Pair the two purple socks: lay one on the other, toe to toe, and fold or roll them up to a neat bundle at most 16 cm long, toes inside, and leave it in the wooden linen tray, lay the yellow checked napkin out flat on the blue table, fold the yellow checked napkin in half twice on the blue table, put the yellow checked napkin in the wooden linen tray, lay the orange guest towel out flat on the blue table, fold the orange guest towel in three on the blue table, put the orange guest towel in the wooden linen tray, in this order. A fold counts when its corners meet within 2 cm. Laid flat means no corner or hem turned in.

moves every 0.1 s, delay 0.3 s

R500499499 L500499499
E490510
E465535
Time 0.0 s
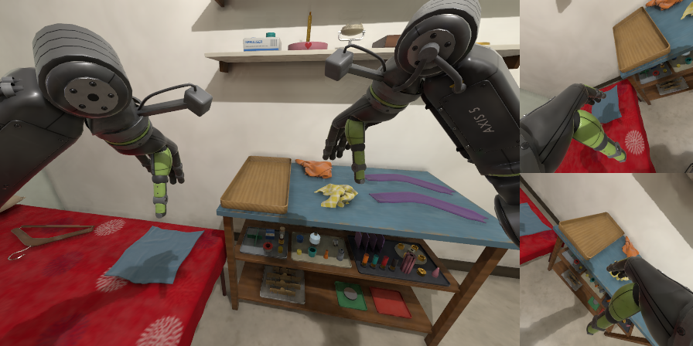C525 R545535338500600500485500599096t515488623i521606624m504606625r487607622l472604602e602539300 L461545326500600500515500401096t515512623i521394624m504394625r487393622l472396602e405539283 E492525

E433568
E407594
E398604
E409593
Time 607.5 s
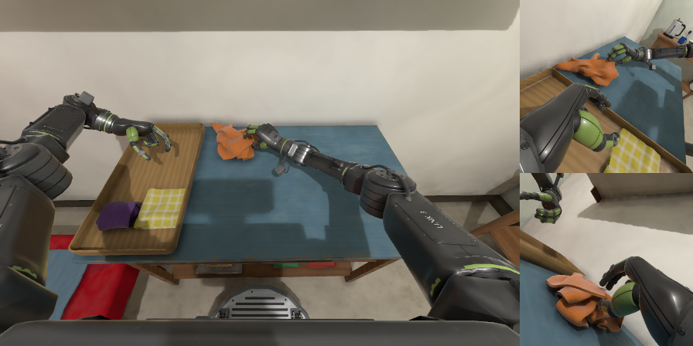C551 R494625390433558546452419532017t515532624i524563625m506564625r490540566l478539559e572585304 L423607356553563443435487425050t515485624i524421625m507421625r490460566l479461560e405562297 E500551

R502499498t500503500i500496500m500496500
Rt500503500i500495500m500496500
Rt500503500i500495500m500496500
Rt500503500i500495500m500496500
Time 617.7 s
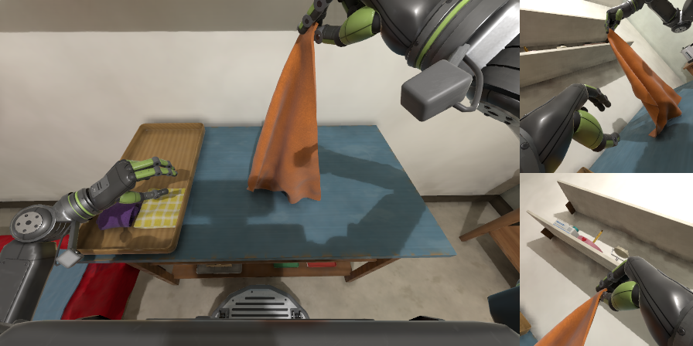C551 R522514329456553573472415545000t514542624i526550626m505543623r490543556l478541551e617550290 L448591316565557550453582467050t515485624i524421625m507421625r490460566l479461560e398606216 E500551

R500475500503511501500
R499476500502511501500
R499477500502510501500e482473508
R499477500503510501500
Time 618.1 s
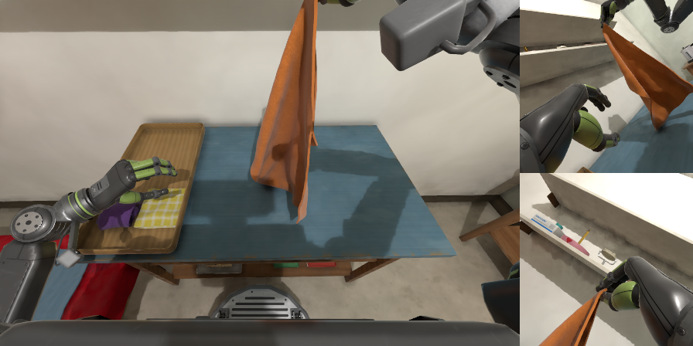C551 R522505329466550580479413545000t514542624i526550626m505543623r490543556l478541551e609540296 L448591316565557550453582467050t515485624i524421625m507421625r490460566l479461560e398606216 E500551

R499478500503511501500
R499480500503511501500
R500482500503510501500
R500485499502510501500
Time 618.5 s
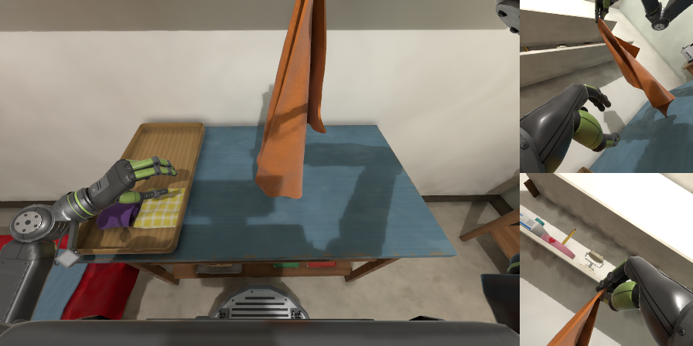C551 R522494330480546587488411544000t514542624i526550626m505543623r490543556l478541551e601529300 L448591316565557550453582467050t515485624i524421625m507421625r490460566l479461560e398606216 E500551

R500488500502510501500
R500493500502506501500
hold
hold
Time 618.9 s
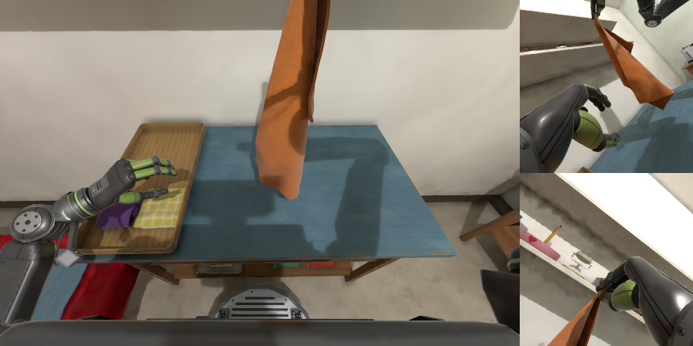C551 R522488330491543590495410543000t514542624i526550626m505543623r490543556l478541551e594521301 L448591316565557550453582467050t515485624i524421625m507421625r490460566l479461560e398606216 E500551

hold
hold
hold
R502499499
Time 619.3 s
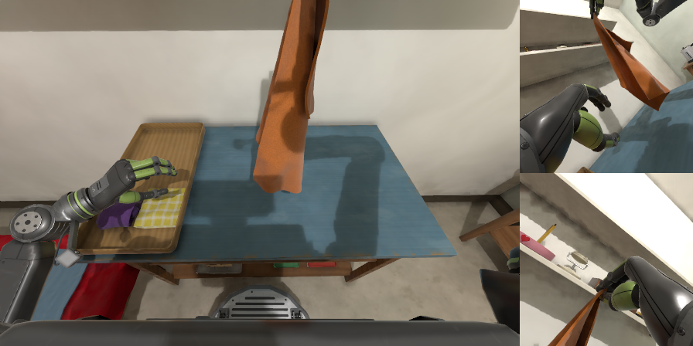C551 R522488330492542590496409542000t514542624i526550626m505543623r490543556l478541551e593520301 L448591316565557550453582467050t515485624i524421625m507421625r490460566l479461560e398606216 E500551

hold
hold
hold
hold
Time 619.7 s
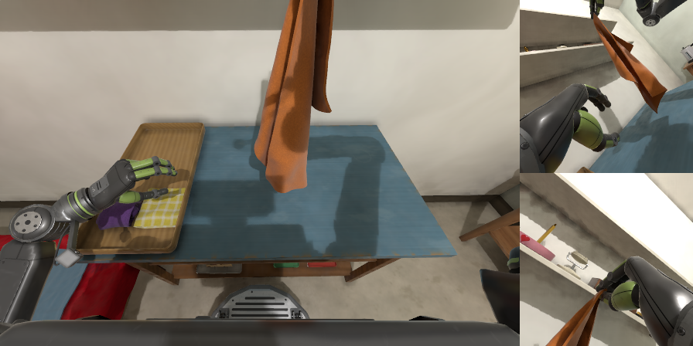C551 R522488330492542590496409542000t514542624i526550626m505543623r490543556l478541551e593520301 L448591316565557550453582467050t515485624i524421625m507421625r490460566l479461560e398606216 E500551

hold
hold
hold
hold
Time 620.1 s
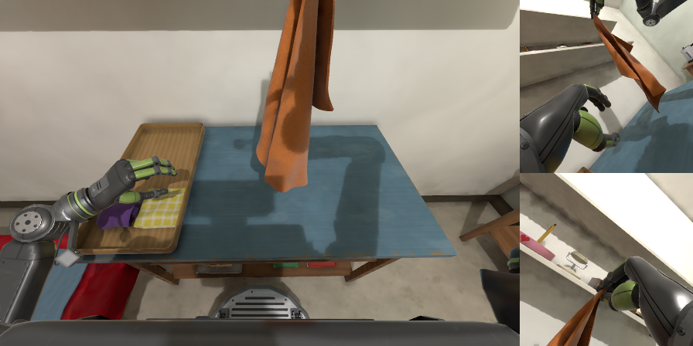C551 R522488330492542590496409542000t514542624i526550626m505543623r490543556l478541551e593520301 L448591316565557550453582467050t515485624i524421625m507421625r490460566l479461560e398606216 E500551

hold
hold
hold
hold
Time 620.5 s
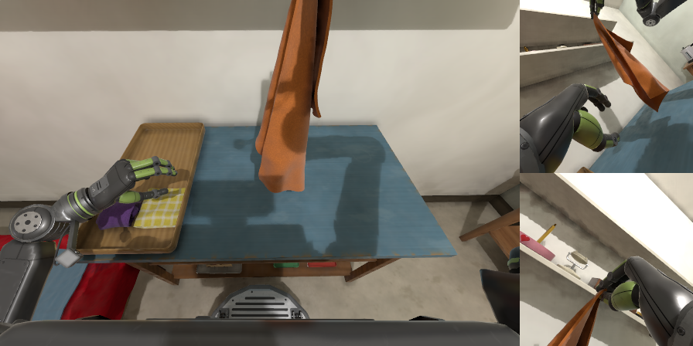C551 R522488330492542590496409542000t514542624i526550626m505543623r490543556l478541551e593520301 L448591316565557550453582467050t515485624i524421625m507421625r490460566l479461560e398606216 E500551

hold
hold
hold
hold
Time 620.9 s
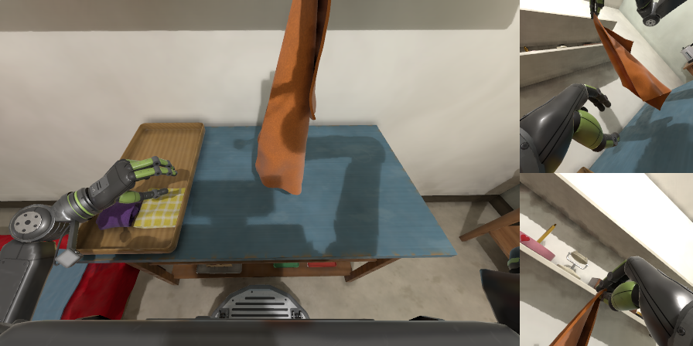C551 R522488330492542590496409542000t514542624i526550626m505543623r490543556l478541551e593520301 L448591316565557550453582467050t515485624i524421625m507421625r490460566l479461560e398606216 E500551

hold
hold
hold
hold
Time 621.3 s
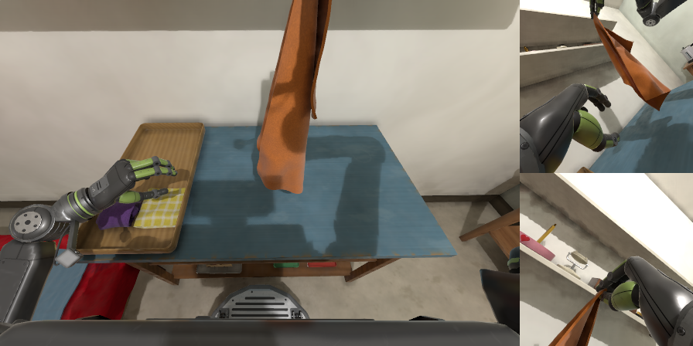C551 R522488330492542590496409542000t514542624i526550626m505543623r490543556l478541551e593520301 L448591316565557550453582467050t515485624i524421625m507421625r490460566l479461560e398606216 E500551

hold
hold
hold
hold
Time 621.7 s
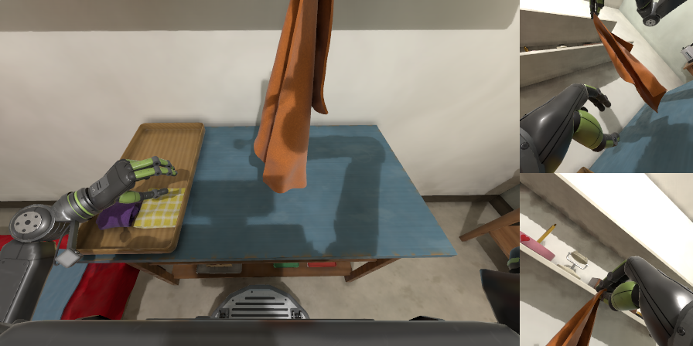C551 R522488330492542590496409542000t514542624i526550626m505543623r490543556l478541551e593520301 L448591316565557550453582467050t515485624i524421625m507421625r490460566l479461560e398606216 E500551

hold
hold
hold
hold
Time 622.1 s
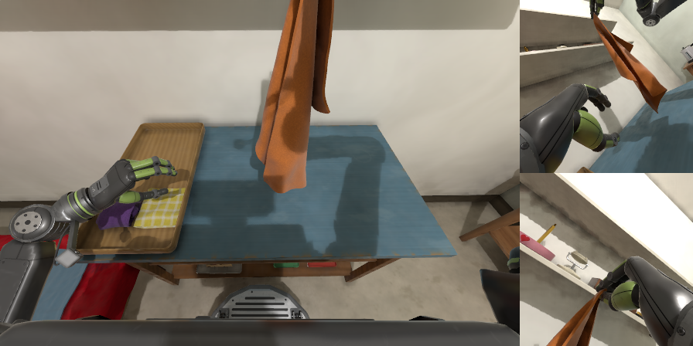C551 R522488330492542590496409542000t514542624i526550626m505543623r490543556l478541551e593520301 L448591316565557550453582467050t515485624i524421625m507421625r490460566l479461560e398606216 E500551

hold
hold
hold
hold
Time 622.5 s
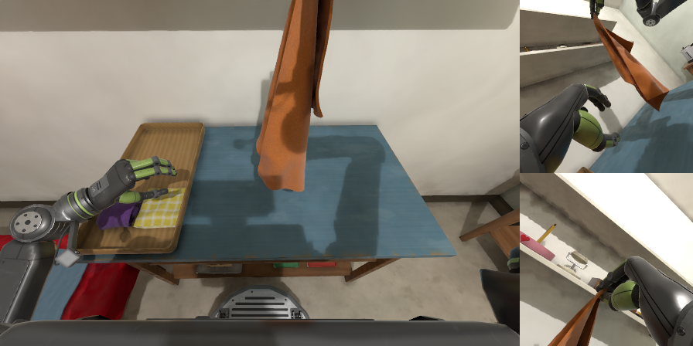C551 R522488330492542590496409542000t514542624i526550626m505543623r490543556l478541551e593520301 L448591316565557550453582467050t515485624i524421625m507421625r490460566l479461560e398606216 E500551

hold
hold
hold
hold
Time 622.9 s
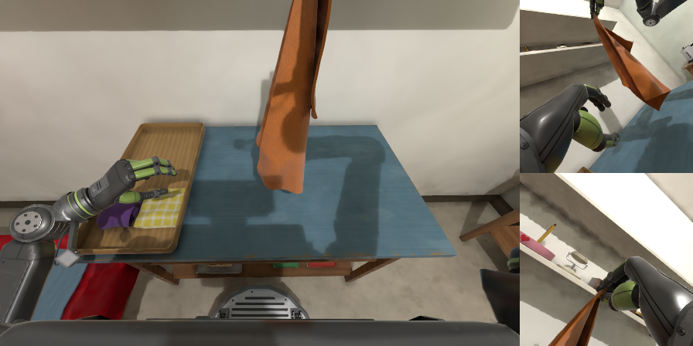C551 R522488330492542590496409542000t514542624i526550626m505543623r490543556l478541551e593520301 L448591316565557550453582467050t515485624i524421625m507421625r490460566l479461560e398606216 E500551

hold
hold
hold
hold
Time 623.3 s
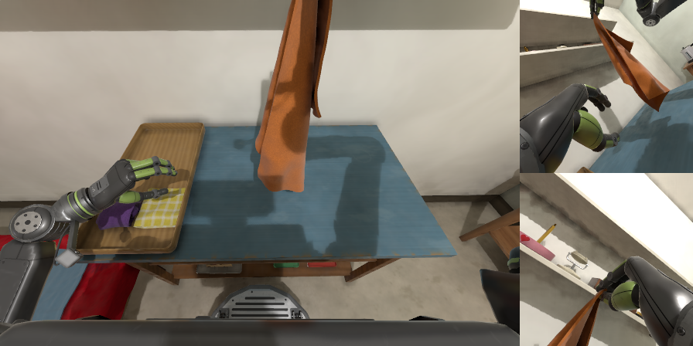C551 R522488330492542590496409542000t514542624i526550626m505543623r490543556l478541551e593520301 L448591316565557550453582467050t515485624i524421625m507421625r490460566l479461560e398606216 E500551

hold
hold
hold
hold
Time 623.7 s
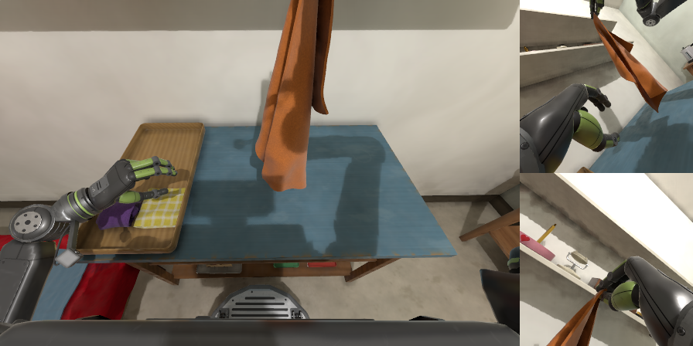C551 R522488330492542590496409542000t514542624i526550626m505543623r490543556l478541551e593520301 L448591316565557550453582467050t515485624i524421625m507421625r490460566l479461560e398606216 E500551

hold
hold
hold
hold
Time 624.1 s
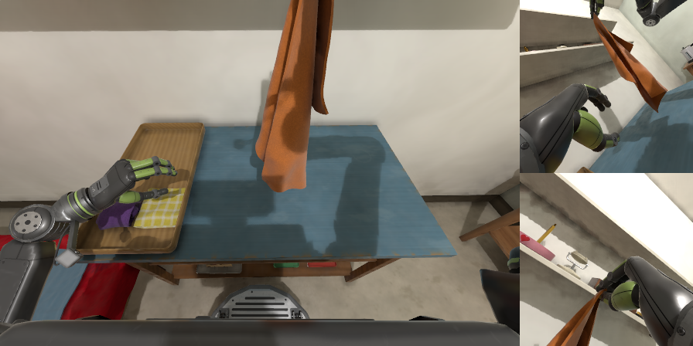C551 R522488330492542590496409542000t514542624i526550626m505543623r490543556l478541551e593520301 L448591316565557550453582467050t515485624i524421625m507421625r490460566l479461560e398606216 E500551

hold
hold
hold
hold
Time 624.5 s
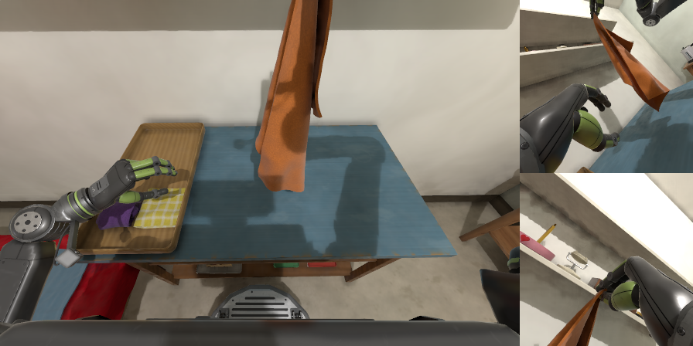C551 R522488330492542590496409542000t514542624i526550626m505543623r490543556l478541551e593520301 L448591316565557550453582467050t515485624i524421625m507421625r490460566l479461560e398606216 E500551

hold
L504499504493504501500t500501500
L508499508487507501500i500499500m500499500
L510498512484508501500
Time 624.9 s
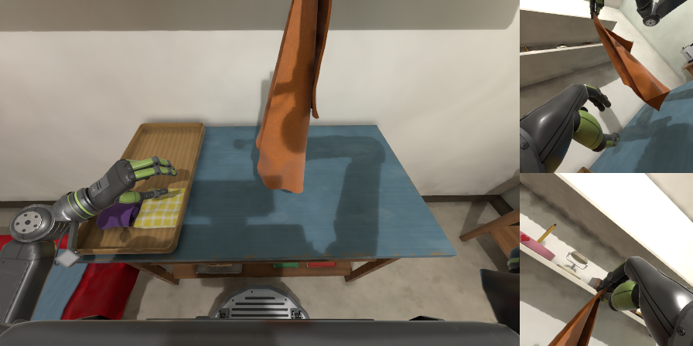C551 R522488330492542590496409542000t514542624i526550626m505543623r490543556l478541551e593520301 L448591316566558549453582467050t515485624i524421625m507421625r490460566l479461560e398606217 E500551

R501500500 L512498513483508502500t500501500
L513498513484508502500i500499500
L514499514484508502500t500501500m500499500e485477537
L514499515484507501500
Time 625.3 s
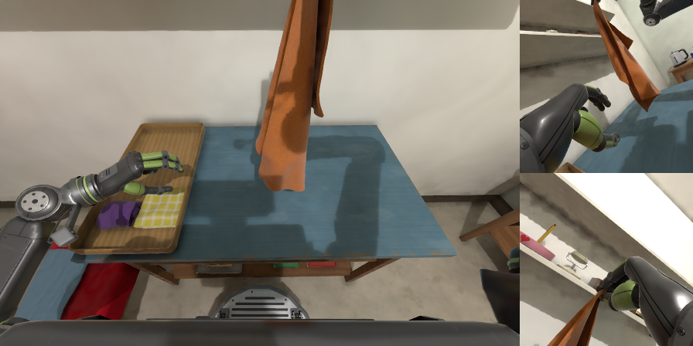C551 R522488330492542590496409542000t514542624i526550626m505543623r490543556l478541551e593520301 L452591320569567528447572456051t515486624i524420625m507420625r490460566l479461560e387597229 E500551

L515499516484507501500t500501500i500499500
L516500515484508502500
L516499515484508502500t500501500i500499500m500499500
L517499516484507502500
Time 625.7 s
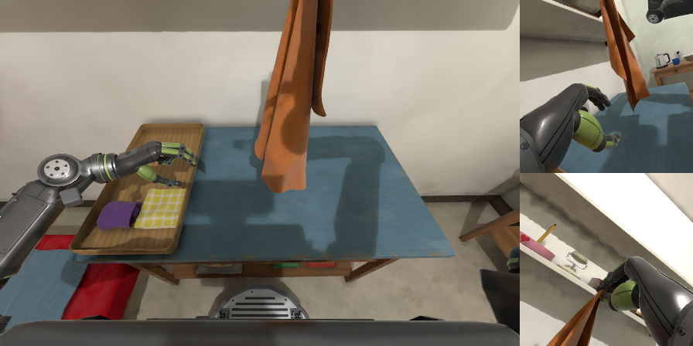C551 R522489330492542590496409542000t514542624i526550626m505543623r490543556l478541551e594521301 L458592326569572502440559446053t515487624i524419625m507419625r490460566l479461560e384590246 E500551

L518500515485507501500i500501500m499500500
L518501514485505500500m500501500
L519501514484503499500t500499500
L520502515483502498500t500494500i500502500m500502500r500500499l500500499
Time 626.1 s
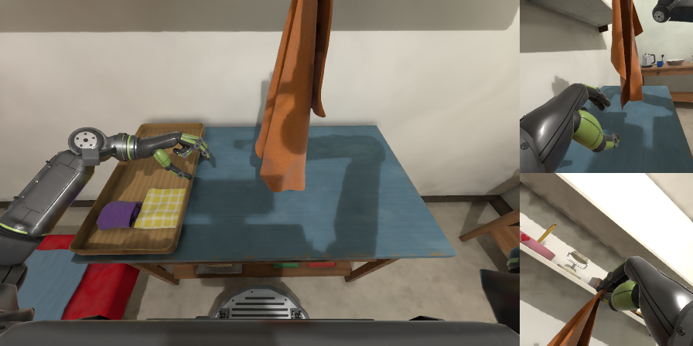C551 R522489330492542590496409542000t514542624i526550626m505543623r490543556l478541551e593521301 L465593331567571476432544441054t515488624i524419625m506418625r490460566l479461560e389590264 E500551

L522503515483502497500t500499500i500501500m500501500r499500500l499500500
L524504516484502497500t500495500i500503500m500503500r500500499l500500499
L525505516484502497500t500499500i500501500m500501500r500500501l500500501
L524505515483502498500t500495500i500502500m500502500r500500499l501500499
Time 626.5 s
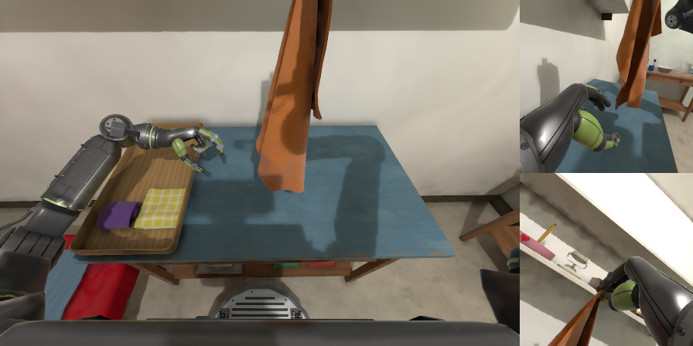C551 R522489330492542590496409542000t514542624i526550626m505543623r490543556l478541551e593520301 L474594338567558454430529434049t515485624i524421625m506420625r490460566l478461559e398592276 E500551

L523505514483502498500t500500499r500500501l500500501
L521505513484502498500t500501500
L519505512484502498500t500501500
L516504510484502497500i500501500m500501500
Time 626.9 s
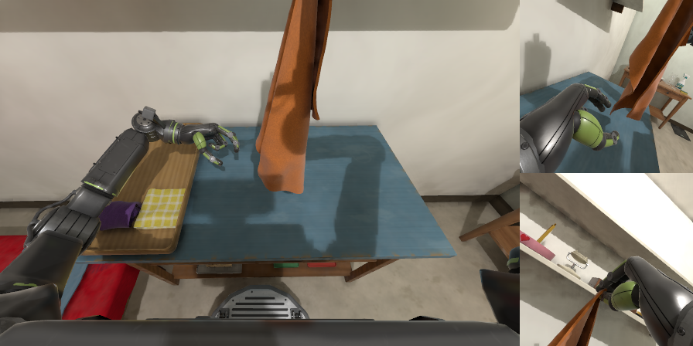C551 R522489330492542590496409542000t514542624i526550626m505543623r490543556l478541551e593520301 L484596345567542439429514431044t515482624i524423625m506422625r490460566l479461559e410592287 E500551

L513503507485502497500
L508501503490501499500m500501500
L503500500
L500499499
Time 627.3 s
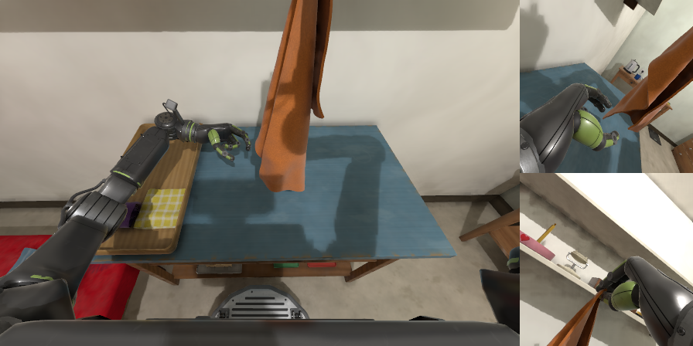C551 R522489330492542590496409542000t514542624i526550626m505543623r490543556l478541551e593520300 L490597348567525430427502432044t515483624i524423625m506423625r490460567l478461560e420591294 E500551

hold
hold
hold
hold
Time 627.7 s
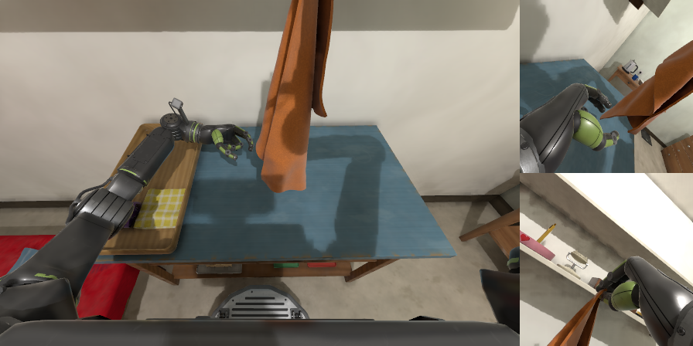C551 R522489330492542590496409542000t514542624i526550626m505543623r490543556l478541551e593520301 L491597349566523429427500432044t515483624i524424625m506423625r490460567l478461560e421591294 E500551

hold
hold
hold
hold
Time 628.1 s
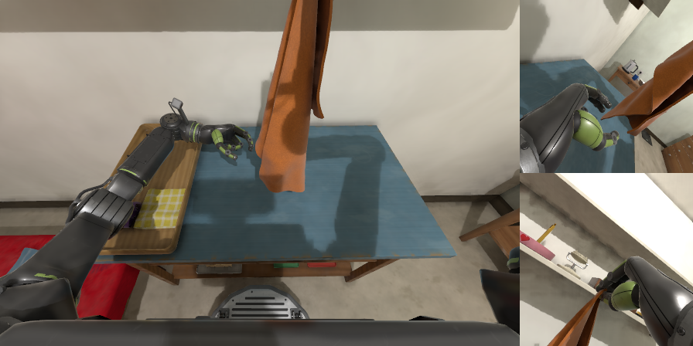C551 R522489330492542590496409542000t514542624i526550626m505543623r490543556l478541551e593520300 L491597349566523429427500432044t515483624i524424625m506423625r490460567l478461560e421591294 E500551

hold
hold
hold
hold
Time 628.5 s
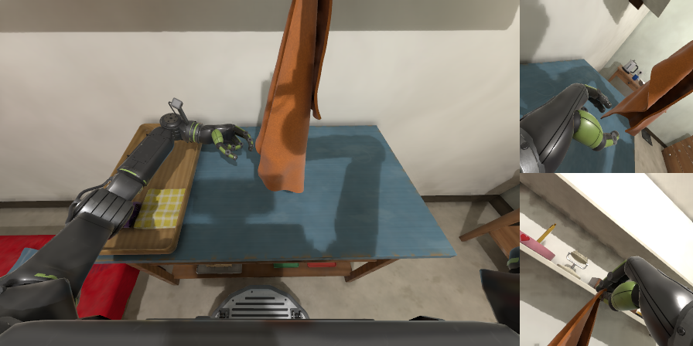C551 R522489330492542590496409542000t514542624i526550626m505543623r490543556l478541551e593520300 L491597349566523429427500432044t515483624i524424625m506423625r490460567l478461560e421591294 E500551

hold
hold
hold
hold
hold
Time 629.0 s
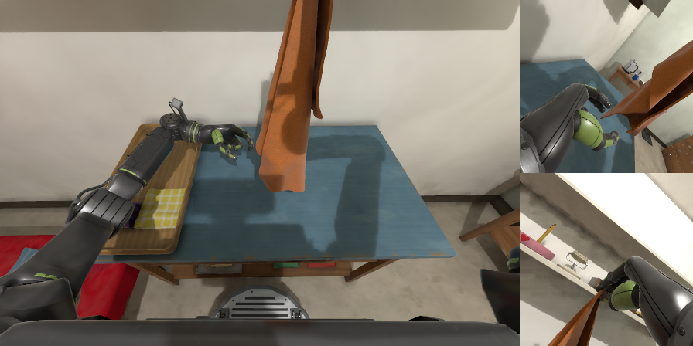C551 R522489330492542590496409542000t514542624i526550626m505543623r490543556l478541551e593520300 L491597349566523429427500432044t515483624i524424625m506423625r490460567l478461560e421591294 E500551

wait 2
L501499498i500501500m500501500
L504499494500501500500e497500500
L507500488500502500500
L510500483500503500500t500495500i500502500m500502500r500500499l501500499
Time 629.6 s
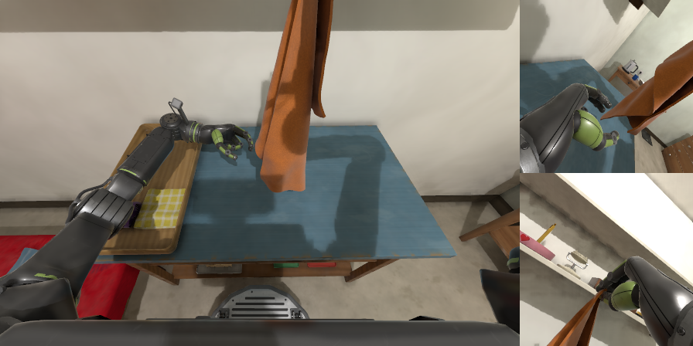C551 R522489330492542590496409542000t514542624i526550626m505543623r490543556l478541551e593520300 L491597348566523429427500432044t515483624i524424625m506424625r490460567l478461560e421591294 E500551

L512501481500503500500t500499500i500501500m500501500
L513501481500503500500t500495500i500502500m500502500
L513501481500503500500t500501500i500501500m500501500
L513501482i501500500m500500501
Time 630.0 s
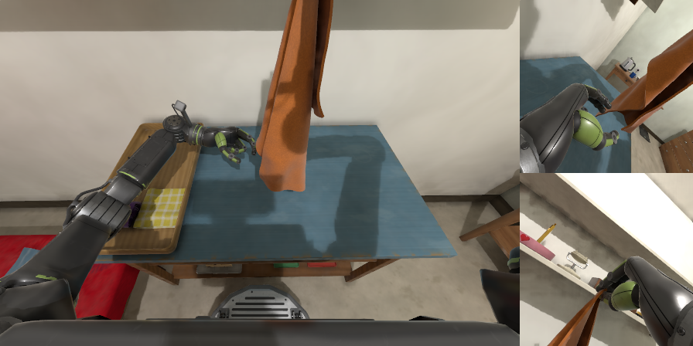C551 R522488330492542590496409542000t514542624i526550626m505543623r490543556l478541551e593520300 L495598342564523426424500435040t515480624i524425625m506425625r490460566l479461559e419593292 E500551

L512501483i500499500m500499500
L511502483
L511502484
L510502485
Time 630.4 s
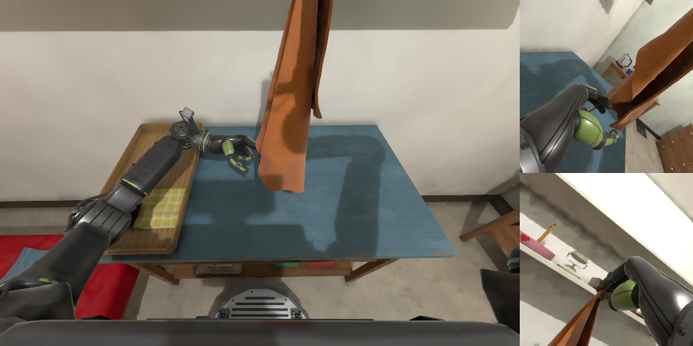C551 R522488330492542590496409542000t514542624i526550626m505543623r490543556l478541551e593520300 L500598335562523425423500437040t515481624i524426625m506426626r490460566l479461559e418597289 E500551

L509502486
L508502488
L506501491
L503500495
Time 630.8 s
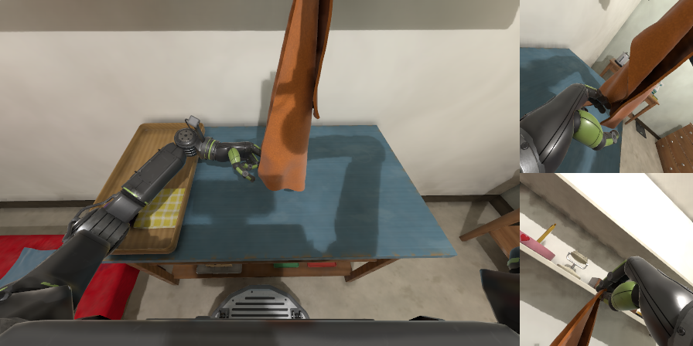C551 R522488330492542590496409542000t514542624i526550626m505543623r490543556l478541551e593520301 L505600329562523425423500437041t515481624i524425625m506425625r490460566l479461559e418599286 E500551

hold
hold
hold
hold
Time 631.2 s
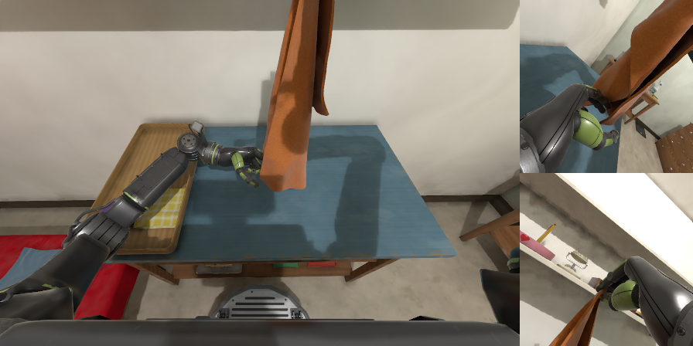C551 R522488330492542590496409542000t514542624i526550626m505543623r490543556l478541551e593520301 L506600327562523425423500437041t515481624i524425625m506425625r490460566l479461559e417600285 E500551

hold
hold
hold
hold
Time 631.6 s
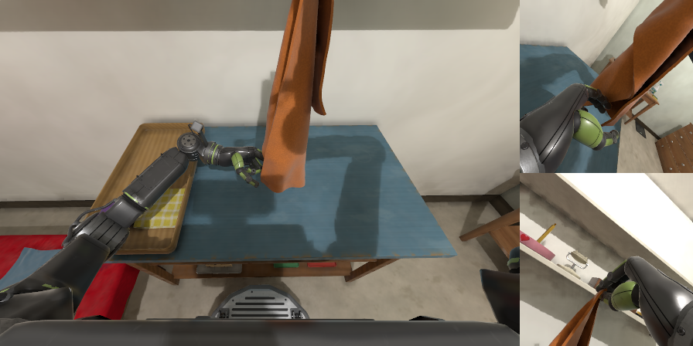C551 R522488330492542590496409542000t514542624i526550626m505543623r490543556l478541551e593520301 L506600327562523425423500437041t515481624i524425625m506425625r490460566l479461559e417600285 E500551

hold
hold
hold
hold
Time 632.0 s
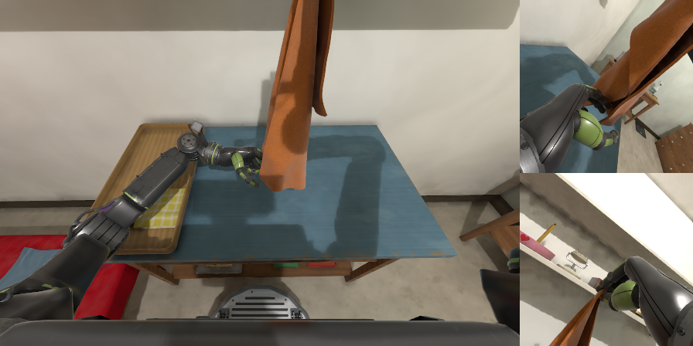C551 R522488330492542590496409542000t514542624i526550626m505543623r490543556l478541551e593520301 L506600327562523425423500437041t515481624i524425625m506425625r490460566l479461559e417600285 E500551

hold
L500499498t500499500i500501500m500501500
L501499497t500497500
L502498495t501491499i500504500m500504499r500499498l500500499
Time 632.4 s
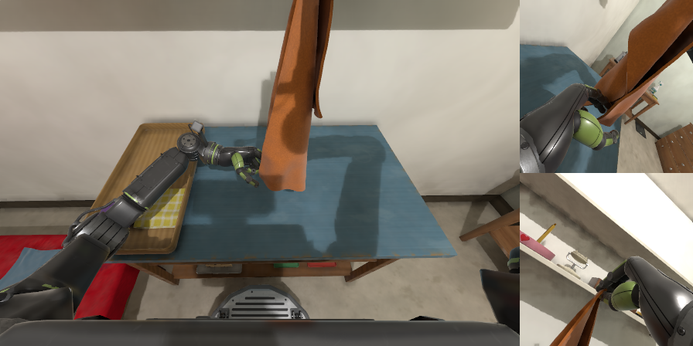C551 R522488330492542590496409542000t514542624i526550626m505543623r490543556l478541551e593520301 L506600327562523425423500437041t515481624i524425625m506425625r490460566l479461559e417600285 E500551

L502498494t500498500i500501500m500501500r500500501l500500501
L502499494t500494499i500504499m500504499r500500499l500500499
L502499494t499498500i500504500m500504500r500500501l500500501
L502498495
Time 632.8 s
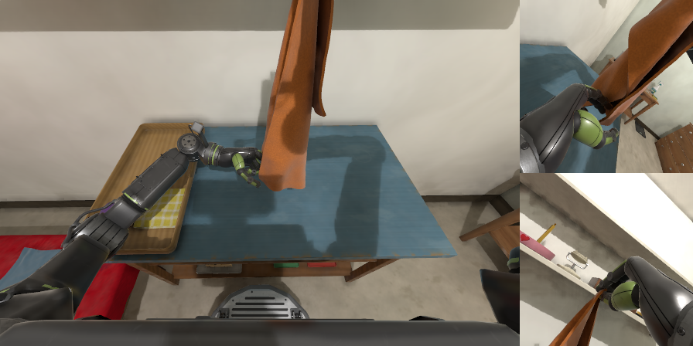C551 R522488330492542590496409542000t514542624i526550626m505543623r490543556l478541551e593520301 L507600325562523425423500437032t516475624i524428625m506428625r490460565l479461559e417601284 E500551

L501499497t500499500i500500501m500500501
L500499498t501491498i499504499m500503499r500500498l500500498
Lt500499500i500502500m500501500r499500500l500500499
L500499499t500494499i500505499m500504499r500500499l500500499
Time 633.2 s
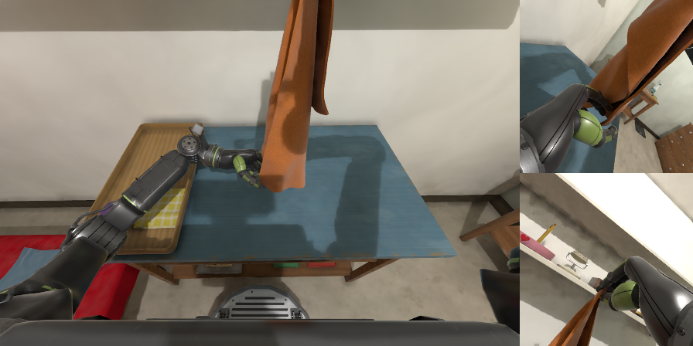C551 R522488330492542590496409542000t514542624i526550626m505543623r490543556l478541551e593520301 L508600324562523425423500437027t515473624i524431626m506431625r490460566l479461560e417601283 E500551

Lt499501502i501503501m500503501r500500501l500500501
Lt500499501i500504500m500503501r500500501
Lt500500501m500503501
Lt500496499i500503499m500502499
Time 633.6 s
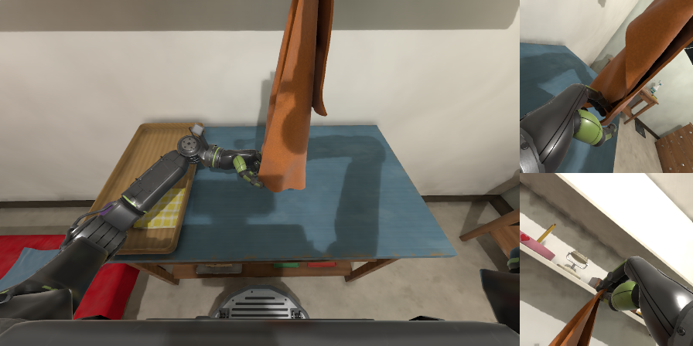C551 R522488330492542590496409542000t514542624i526550626m505543623r490543556l478541551e593520301 L507600323562523425423500437018t515469624i524436625m506435625r490460565l478461559e416601283 E500551

Lt501489497i499505499m500505498r500500497l501499498
Lt500496500i500504500m500505500r500500501l501500500
Lm500503501r500500501
Lt499501502i501502501m500503501
Lt500498500i500504500m500504500
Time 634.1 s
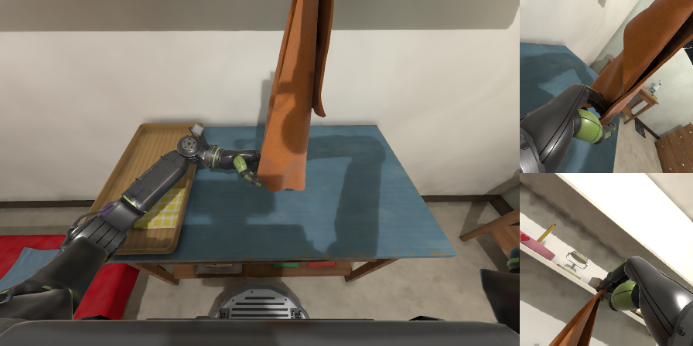C551 R522488330492542590496409542000t514542624i526550626m505543623r490543556l478541551e593520301 L508600323562523425423500437005t516461623i523441625m506440624r490460564l479460558e416601283 E500551

Lt500496500i500504500m500505500
Lt500495500i500505500m500505500
Li500505500m500505500
Lt500494500i500506500m500506500
